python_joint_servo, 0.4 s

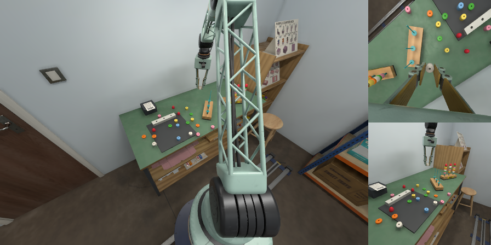R joints 32 45 80 0 54 13, 797 -476 232, 1 0 -100, 71 70 1, 29. Torso joints 155. Camera 48 167 785, 59 -37 -72, -54 -84 0
arm.servo_j([0.558, 0.791, 1.403, 0.007, 0.944, 0.226])
arm.gripper.move(0.029)
torso.move(0.155)

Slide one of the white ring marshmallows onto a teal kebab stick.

arm.servo_j([0.644, 0.800, 1.373, -0.004, 0.967, 0.148])
arm.gripper.move(0.023)
